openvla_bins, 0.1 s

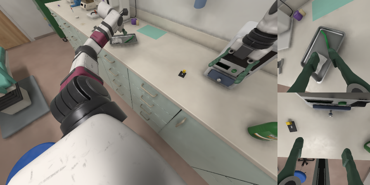R 361 -88 388, 0 54 84, 54 71 -46, 100. L -113 -435 659, 22 -18 96, 77 64 -5, 25. Camera 424, 0 -54 -84

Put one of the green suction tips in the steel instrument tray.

128 128 128 128 128 128 255 127 130 123 128 128 128 153
